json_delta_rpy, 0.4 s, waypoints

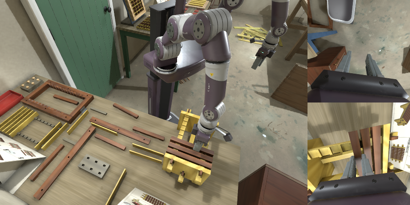R 432 -319 183, 6 -14 -99, 46 -87 15, 20. L 333 329 274, 0 0 -100, 0 100 0, 44. Base. Camera 549 -688 845, -50 43 -75, 64 77 2

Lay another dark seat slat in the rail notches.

{"right": {"position": {"x": 0.2, "y": -2.1, "z": 6.2}, "rotation": {"roll": 0.3, "pitch": 0.0, "yaw": -0.1}, "grip": 0.00}, "left": {"position": {"x": 0.1, "y": -0.1, "z": -0.1}}}
